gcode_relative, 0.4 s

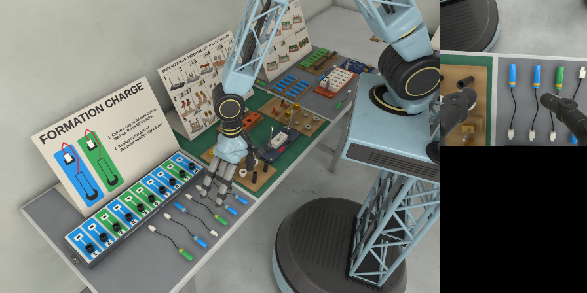R 445 309 113, -17 5 -98, 31 95 0, 86, tips 0 -62 176, 30 124 157, 0 47 176, -30 124 157. Base. Camera 245 956 915, 27 -66 -70, -92 -38 1

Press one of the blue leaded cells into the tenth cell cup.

G91 G1 X0.0 Y0.0 Z0.0 A0.0 B0.0 C0.0 S55.6
M100 (thumb) 0.0 10.7 -2.0
M100 (middle) 0.0 -14.4 -12.2
